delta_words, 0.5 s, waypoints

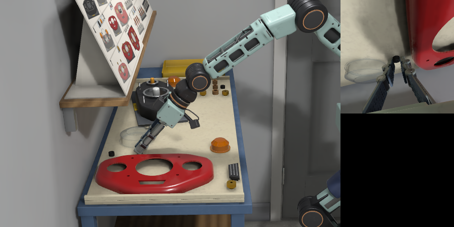R -128 771 1540, -64 77 4, -6 0 -100, 17. Base. Camera 809, -2 40 92, 100 5 0

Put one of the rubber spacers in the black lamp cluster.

R right 3 up 8 close 8
